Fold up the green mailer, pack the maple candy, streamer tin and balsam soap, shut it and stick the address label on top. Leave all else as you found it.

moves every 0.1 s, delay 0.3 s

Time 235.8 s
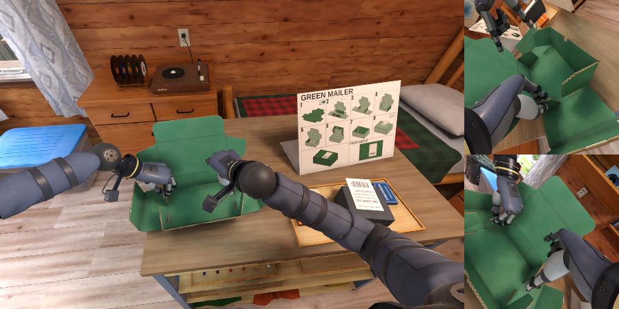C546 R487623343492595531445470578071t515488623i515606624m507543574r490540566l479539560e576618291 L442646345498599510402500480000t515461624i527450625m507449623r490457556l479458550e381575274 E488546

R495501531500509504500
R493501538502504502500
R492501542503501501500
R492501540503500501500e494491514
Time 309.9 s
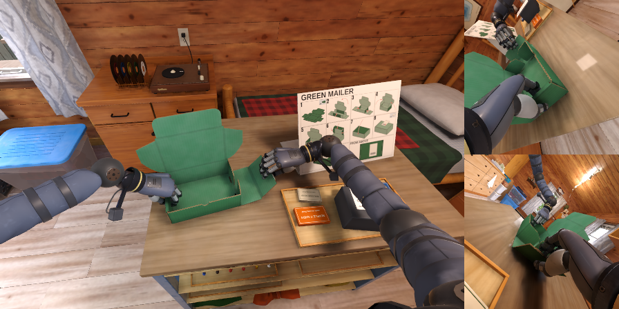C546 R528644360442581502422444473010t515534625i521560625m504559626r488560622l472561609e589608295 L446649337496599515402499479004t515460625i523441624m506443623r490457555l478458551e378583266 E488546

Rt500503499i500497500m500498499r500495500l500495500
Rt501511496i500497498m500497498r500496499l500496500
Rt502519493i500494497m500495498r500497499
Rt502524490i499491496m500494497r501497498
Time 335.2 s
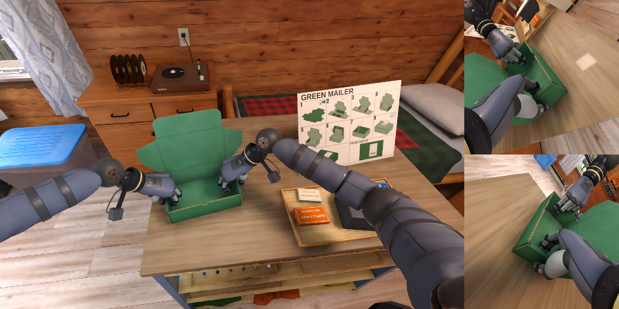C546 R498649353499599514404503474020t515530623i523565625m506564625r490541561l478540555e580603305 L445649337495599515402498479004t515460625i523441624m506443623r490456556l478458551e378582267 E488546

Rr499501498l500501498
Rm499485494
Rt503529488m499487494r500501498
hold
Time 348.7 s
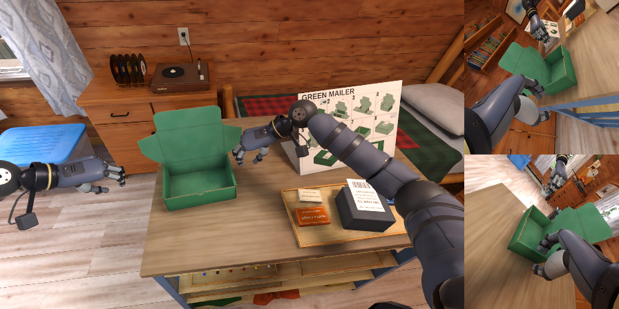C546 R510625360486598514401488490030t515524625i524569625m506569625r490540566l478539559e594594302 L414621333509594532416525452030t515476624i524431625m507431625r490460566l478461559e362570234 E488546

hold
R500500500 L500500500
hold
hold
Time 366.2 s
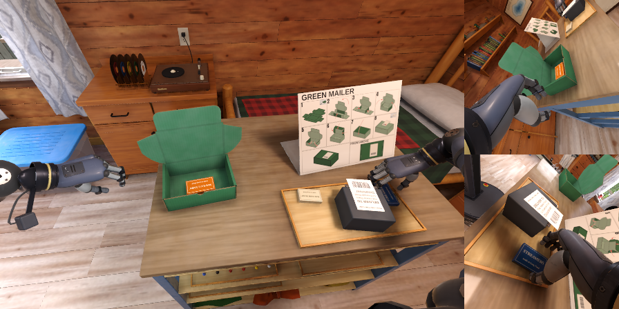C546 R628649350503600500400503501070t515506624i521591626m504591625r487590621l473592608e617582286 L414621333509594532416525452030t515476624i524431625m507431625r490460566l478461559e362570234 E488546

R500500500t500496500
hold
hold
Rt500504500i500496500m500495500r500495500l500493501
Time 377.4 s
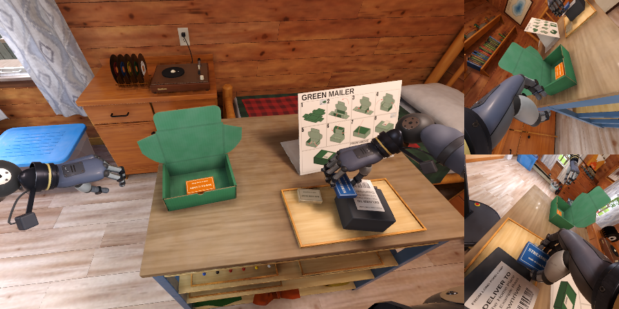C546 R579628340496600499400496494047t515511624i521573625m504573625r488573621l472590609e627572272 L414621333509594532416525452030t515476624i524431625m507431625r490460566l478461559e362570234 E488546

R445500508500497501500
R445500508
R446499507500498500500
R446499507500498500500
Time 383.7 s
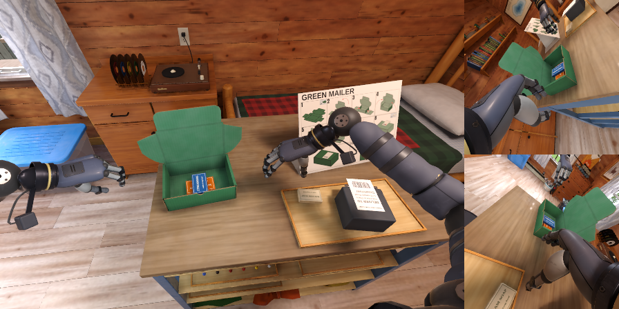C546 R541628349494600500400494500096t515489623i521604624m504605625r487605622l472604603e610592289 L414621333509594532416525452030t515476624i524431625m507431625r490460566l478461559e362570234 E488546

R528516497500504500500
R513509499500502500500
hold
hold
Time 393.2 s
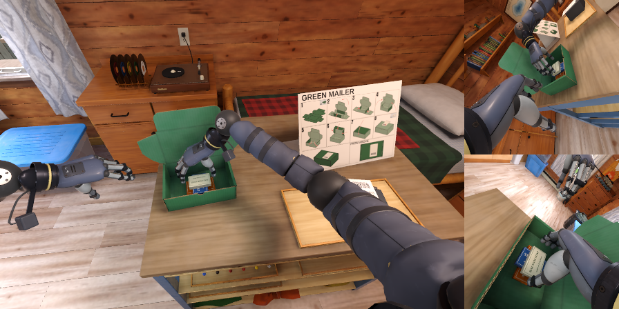C546 R469640355499600500402499478086t515496624i521598625m504598625r488598621l472598605e552600313 L414621333509594532416525452088t515504625i522400626m505403628r487434618l478450600e362570234 E488546

R500478500t500513500i500488500m500488500r500488500l500498501 L500498503498496497500t500484501i500509500m500512500r500509499l501525505
R500457500499501500500t500513500i500489500m500488500r500488500l500493503 L500497507496493495500t500485501m500512500r500511500l500505502
R500446500499502500500t500512500i500489500m500488500r500488500e504478513 L500496509496492494500t500488500i500506499m500512500r500511500l500501500
R500445500499502501500t500511500i500489500m500488500r500488500l500493503 L500497508496492493500t500487500i500507499m500512500r500512500l501506500
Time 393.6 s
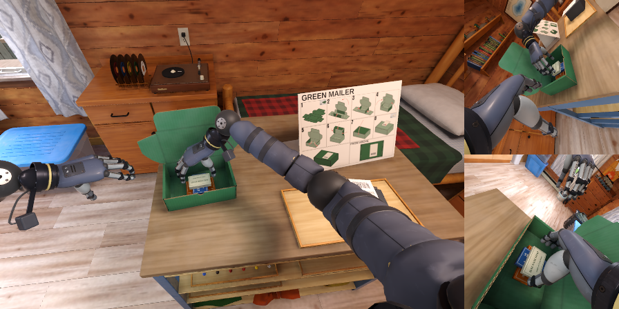C546 R469639355499600500403499478084t515497624i521597626m504597625r488597621l472599605e552599313 L414621333509594532416525452096t515510623i521400626m504395625r487396622l472402606e362570234 E488546

R500446500499502501500t500511500i500488500m500488500r500488500l500488502 L500496508496491493500t500487500i500510500m500512500r500511500l501514500
R500446500t500510500i500488500m500488500r500488500l500485501 L500496508496491494500t500489500i500510500m500512500r500511500l500512500
R500446500499502500500t500509500i500494500m500495500r500495500 L500496508496492494500t500490500i500511500m500512500r500512500l500504500
R500446500t500502500i500494500m500495500r500495500l500491499 L500496508495492493500t500491500i500511500m500512500r500512500l500504500
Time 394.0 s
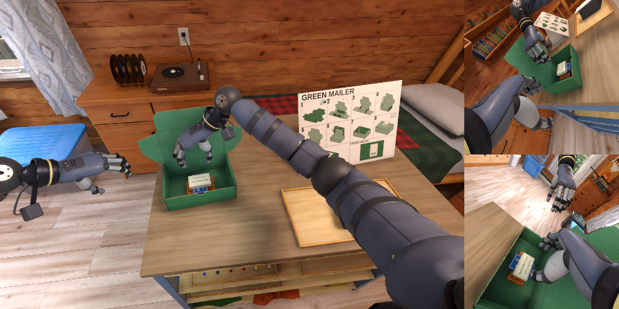C546 R469619355498600499402498480052t515513624i521581626m504580625r488581622l472592608e553591318 L414620336514595528424529441066t515491624i521410626m504411625r487411622l472416609e362570236 E488546

R500446500499502500500t500502500l500496500 L500496508495491493500t500496500i500512500m500505500r500505500l500503500
R501448502498503501500m500499500l500494500 L500497508496491494500t500497500i500506500m500505500r500506500
R507458505496508503500t501510498i500495498m500498499 L500497508496492494500i500502499m500501499
R513471509494513504500t500502500i500499500m500499500 L500496508496492494500t501490498i500505499m500504499
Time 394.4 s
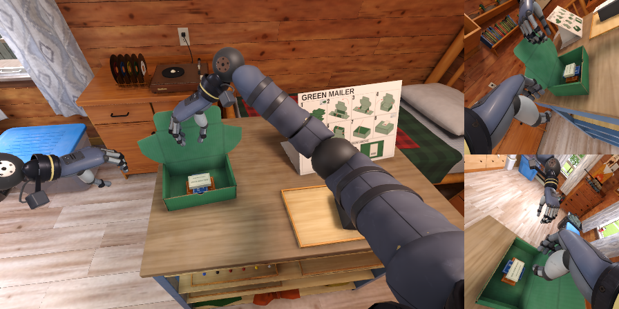C546 R469596355497600498402497483031t515524624i521570626m504570625r488570622l472576609e551581322 L414618339520595524435531430037t515478625i521425626m504427625r487426622l473427609e363570238 E488546

R517484513493515504500t501506499i500497500m500498500 L501496508496492493500t500498500i500503500m500501500
R517493513492516505500t500497501i500502501m500500501 L501496508496492493500t501493498i500506499m500502500
R517499513492517505500 L500497508496491494500t499504501i500499501m500501501
R516501512492517505500m500501500 L499497508496491494500i500498500
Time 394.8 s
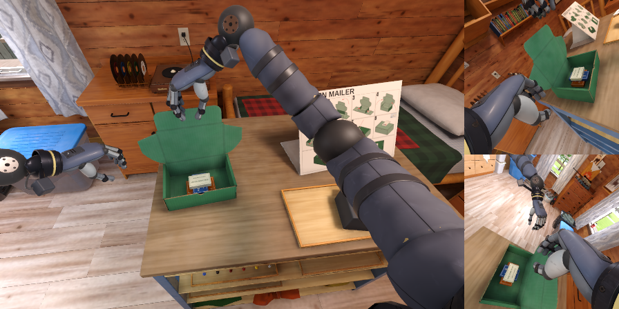C546 R471578357493600493400493494022t515529624i521565625m504567625r488568622l472570609e552573325 L415616343527594520448532421027t515473624i521432625m504431625r487432622l472430609e363570240 E488546

R517501512493516504500 L500496508496492494500
R517500513493516504500e520505496 L500496508495492493500
R517500513492516505500 L500497508495492493500e501496506
R518501512492517505500 L500497507496491494500
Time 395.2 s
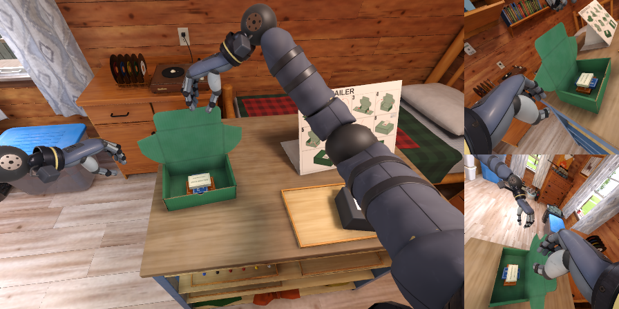C546 R478576362484597484403487519025t515527624i521567626m504567626r488568622l472570609e558576324 L415615346533592519461531413024t515472624i521434626m504433626r487432622l472430609e363570242 E488546

R517501512493517505500 L500496508496491494500
R517500512493516504500 L500497507496492494500
R517500512493516504500 L500497508496492494500
R517501512493517505500 L500497508496492494500
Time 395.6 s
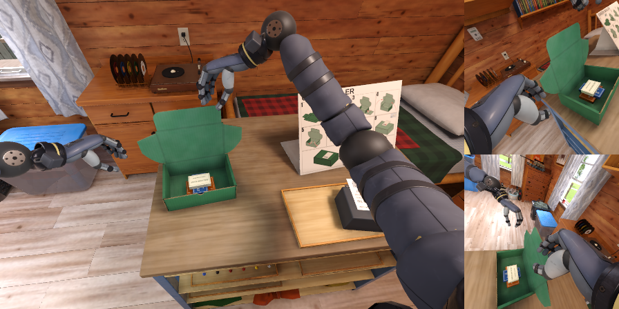C546 R484576367474594479410484541026t515526624i521567626m504567625r488568622l472570609e566578322 L415614349539590517473529408026t515474625i521433625m504433626r487432622l472430609e364569244 E488546

R517501511492516505500 L500496508496491493500
R517500511492516505500 L500496507496491493500
R517500512492516504500 L500497507496492494500
R517501512493517505500 L499497507495492494500
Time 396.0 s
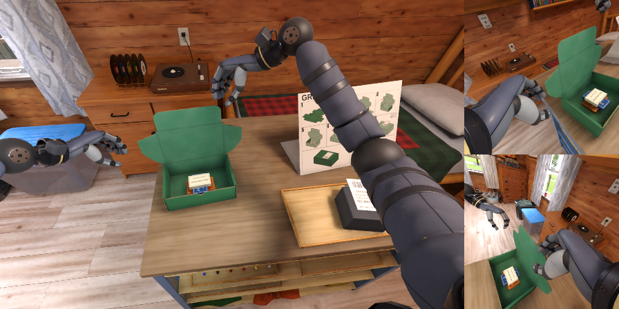C546 R492576373461589477426484566026t515526624i521567626m504568625r488568622l472570609e573581319 L415612353546587516489524404026t515474625i521433625m504433626r487432622l472430609e365568246 E488546

R517501512493517505500 L499497508495491493500
R517501511493516505500 L500497508496491493500
R517500511492516504500 L501496508496492494500
R517501511492516504500 L500496507496492494500
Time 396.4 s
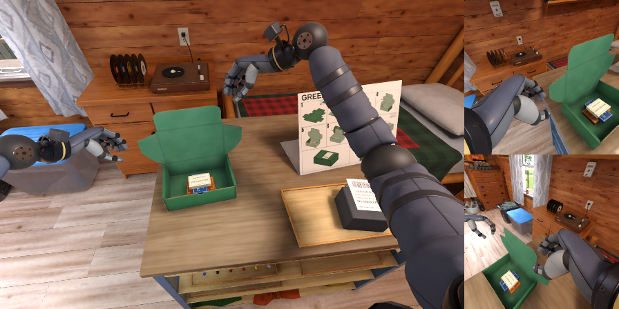C546 R498576378449583478445488583026t515526624i521567626m504568625r488568622l472570609e578583317 L415611356552583517503518402026t515474625i521433625m504433626r487432622l472430609e365567248 E487546

R516502511493516505500 L500497507496492494500
R516505510493517505500 L500498507496491494500
R515514509493516504500 L500497508496491493500e502494507
R514524508493515504500 L500496508496492493500e502495506
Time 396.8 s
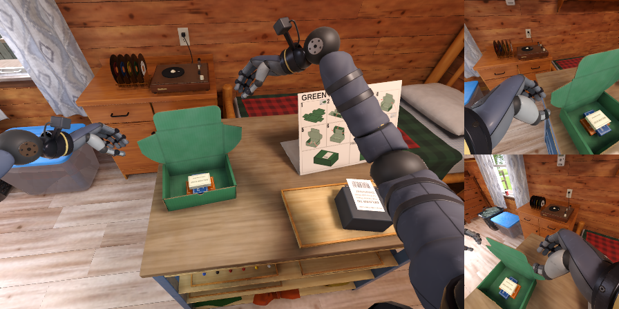C546 R505576383439577482467496594026t515526624i521567626m504568625r488568622l472570609e582585314 L415609359558579519517511402026t515474625i521433625m504433626r487432622l472430609e366567250 E488546

R508538505495511503500 L500496507495492494500
R503549502497506502500 L500497507495492494500
R500555500498504501500 L500497508496491494500
R500551500498503501500 L500497507496492494500
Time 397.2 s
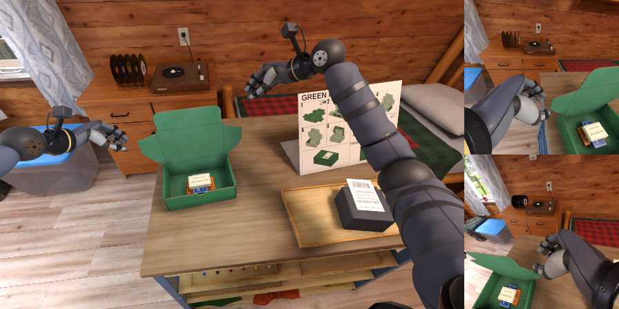C546 R511582387431571490490504599026t515526624i521567626m504568625r488568622l472570609e586589311 L416608363563574522530502405026t515474625i521433625m504433626r487432622l472430609e367565253 E488546

R500532499499502500500 L500498504498495496500
hold
L500500499500500500500
hold
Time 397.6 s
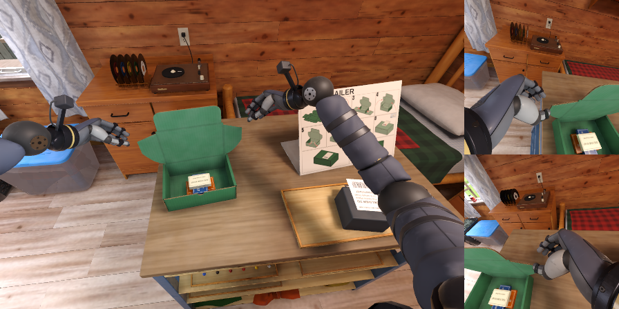C546 R512603388428569493498508600026t515526624i521567626m504568625r488568622l472570609e588598304 L416606366567570525541493409026t515474625i521433625m504433626r487432622l472430609e368565255 E488546

R498501500t500505500i500495500m500496500r500496500l500495500 L502501500t500495500i500503501m500505500r500505500l500504500
R492508497i500494500m500495500r500495500 L510507501t500494500i500504501m500506500r500506500l500505500
R484514494t500505500i500494500m500495500r500495500l501495500 L518514502500501500500t500494500i500505500m500506500r500506500l500505500
R480515494t500505500i500494500m500495500r500495500l501495500 L522514503t500495500i500507500m500506500r500506500l500505500
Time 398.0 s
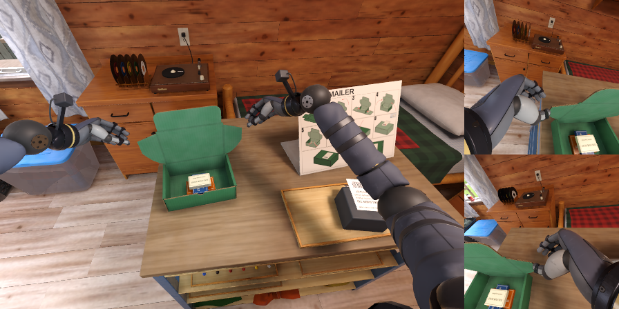C546 R512606388428570493499508600026t515526624i521567626m504568625r488568622l472570609e588600303 L416606366568569526542492410026t515474625i521433625m504433626r487432622l472430609e368565255 E488546

R480510495t500504500i500494500m500495500r500495500l500495500 L521511504t500495500i500507500m500506500r500506500l500505500
R480507495501500500500t500505500i500494500m500495500r500495500l500495500 L521508504t500495500i500507500m500506500r500506500l500505500
R482505495t499505500i500493500m500495500r500495500l500495500 L518505503t500495499i500508499m500506499r500506500l500505500
R489502497t499505500m500495500r500495500l500495500 L512501502t500495499i500507499m500506499r500503500l500505500
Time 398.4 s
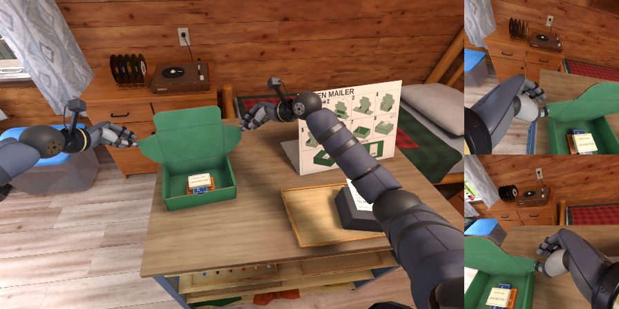C546 R507610386429570493499508600015t515532625i521561626m504562625r488563622l472564609e585602302 L421610367568569525542492409015t515468625i521438626m504439626r487439622l472435609e369567258 E488546

R496500499t500500499i500496499m500495500r500500499l500495500 Li500502499m500501499r500502499l501509500
Rt501503499i500496499m500500499r500498499l500493500 Lt501491497i500503498m500501499r500503499
Rt502509497i499495498m500500499l500494500 Lt502485495i500505498m500503498
Rt502515496i499493498m500499499r500499500 Li500505498r501503499
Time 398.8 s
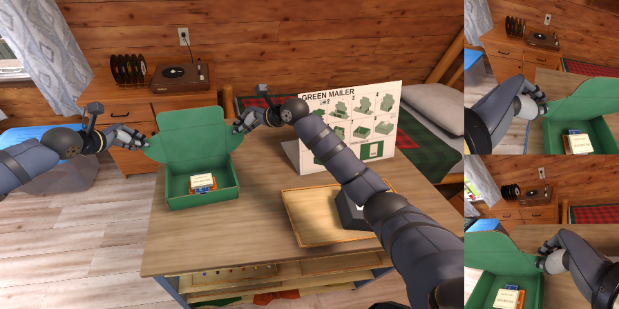C546 R500613385429570494499507600002t514537625i521552626m504555625r487557622l472557609e582604303 L429613368568569525542492409001t515463625i521448625m504447626r487446622l472443609e372569262 E488546

R500500499500501500500t502517495i499491497m500497499r500498499l502498500 Li499506498m500505498r501504498l500501500
R500500498500502500500t502515495 L502500499500498500500
R500500498500503500500i499489496 L502500499500497500500r501503499
L501500499
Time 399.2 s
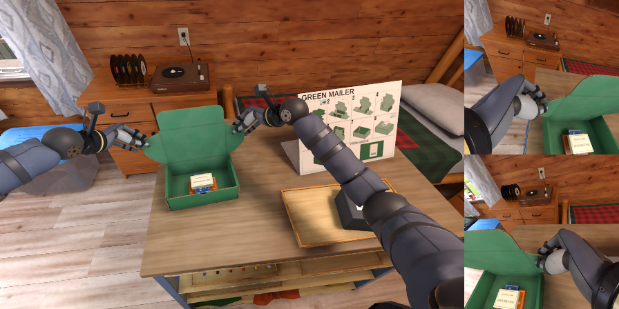C546 R499613385429570494498507600000t514538624i521551626m504554625r487556622l471551610e581604303 L429613368568569525542492409000t515461624i521449625m504446625r487446622l473450609e372569262 E488546

Ri499490496
hold
hold
hold
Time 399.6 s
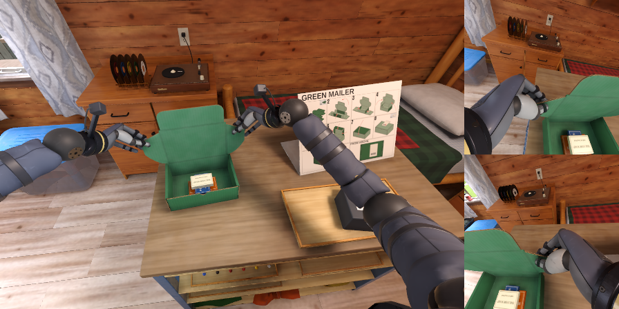C546 R500613384429570496501507600000t514539624i521551626m504554625r487556621l471551610e582605302 L429613368567569527544492410000t515462624i520449625m504447625r488446622l473450609e372569261 E488546

R499500495500507500500i498492497l503499499 L503501495500493501500
R499500491501514500500 L505501491500486501500e499506496
R499501487502517500500t502514495i499493497 L506501489501483501500t501488496i500505498m501504498e500509497
R498501487502517499500t502513495e496513490 L507501490501482501500
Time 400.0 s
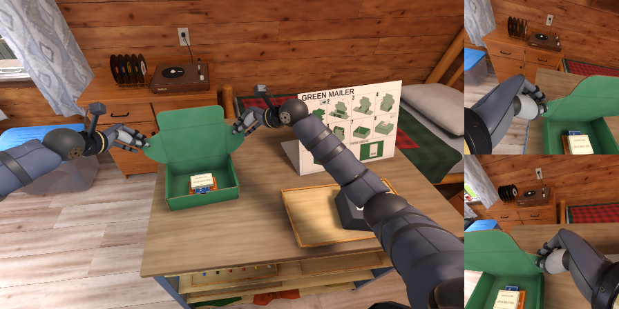C546 R500613384429570497503507600000t514538625i522550625m504553625r487555621l471550610e582605302 L429613368566569527545492411000t515462624i520449625m504447625r488445622l473450609e372569261 E488546

R497501487501517499500i500494498r501499500e492512492 L508501490501482501500i500504498
R495501487501517500500t502513496m500499499e488513492 L509501490501483501500t502489496
R493501486502516500500 L511501490501484501500
R491502485502514500500 L513502491502486500500
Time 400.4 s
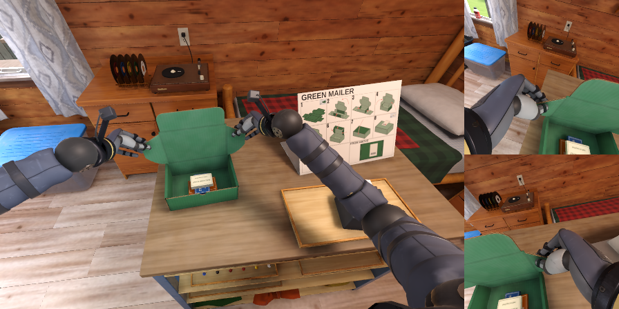C546 R500612380431571516526505596000t514537624i521549625m504553625r487556621l471551610e581610298 L431613364556571543565495424000t514462624i521449625m504446626r488445622l473450609e371573260 E488546

R490502486502512501500 L513502492502487500500
R490503488501511501500 L514502493502489500500
R488503489501509500500t502511497i499492497m500497499r500498499l504499499 L515502495501491501500t500491497m500502499
R487503490501507500500 L515502496501493501500
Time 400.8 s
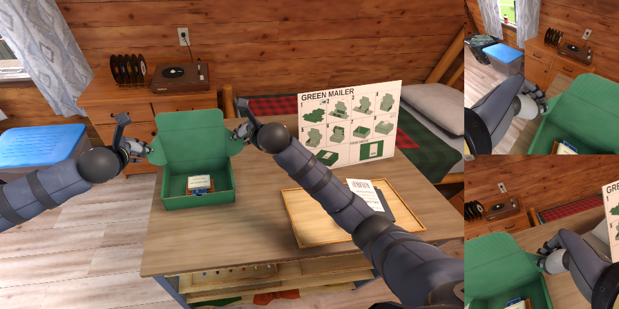C546 R499612375437570532547502588000t514539624i522551626m504554625r488556622l471551610e576615295 L434613361544570556580497441000t515460624i521446625m504447625r488448621l473450609e374577262 E488546

R486504491502506501500 L515503497502495500500
R485504492502505501500t501510496l503501500 L516503499502496500500t497491497m500501500
R482504493502503501500 L518503500501497500500
R481505495501502500500m500499499r500501500l498502500 L518504502501498500500
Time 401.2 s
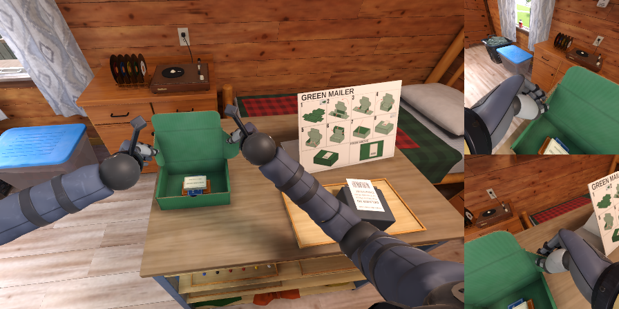C546 R496613372441569542558500581000t515540624i522552626m504554625r488555621l472550609e569619293 L438613359535569564588500452001t518461624i521443626m504449624r488449621l473450609e379582267 E488546

R485504497500501500500 L514504502t494491497i500514496
hold
Lt495489496
hold
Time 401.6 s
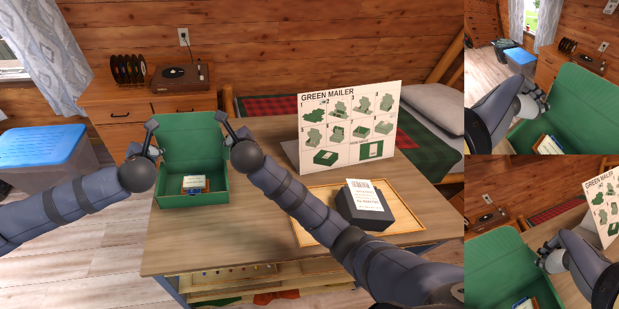C546 R492613370444567549564498577000t516539624i522555627m504552624r488555621l474552609e564621291 L442613359529567568591502459006t521462624i520436628m504447626r488449621l473450609e384585272 E488546

R491504498501497501500t500513495i498487495 L507505501501503499500t495488496i500519495m500505498e500499501
R492508492505497502500t500514495m500499500e508505491 L508509494505503500500t495488495i500520494m500505497
R494513485509497502500i499486495e515509481 L509514487509504501500
R497517482512497502500t500514495e518511474 L510517483512505502500t495488495
R498520483512496503500i499486495e520511472 L510518483512505503500m500503499
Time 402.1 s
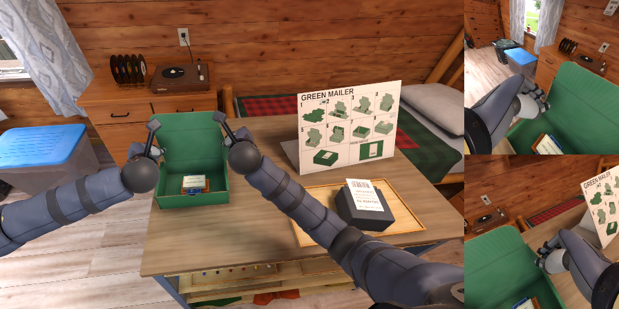C546 R492613370444567550565497576000t517539624i522555627m504552623r488555621l472552609e563622291 L442613359528567569592503460005t521461624i520435628m504446626r488449621l473450609e385585272 E488546

R499522485512495503500e521508473 L508519485512506503500e498521481
R501524487512495502500 L506520487512507503500e498524476
R502526489511495500500 L504521488511508503500e498524473
R503529489510494500500 L504523488510508504500t493491496e499523473
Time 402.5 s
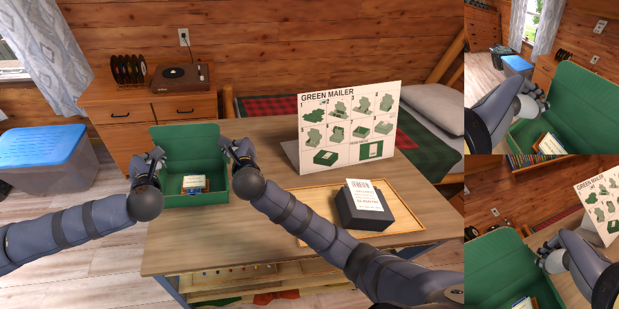C546 R493616364441555560564487576000t517539624i522554627m504552624r488555621l472552609e571626282 L444617353526556579591513461004t521460624i520433629m504448624r488449621l473450609e384590268 E488546

R504530488510494500500 L504526487509507504500t493491497e500522473
R504529488509494500500 L502523489509506504500e501519476
R504528490505496499500 L499520491506504503500t499496499i499509497l500497500e501513482
R502526491 L499519493t499494498i499510497e503512486
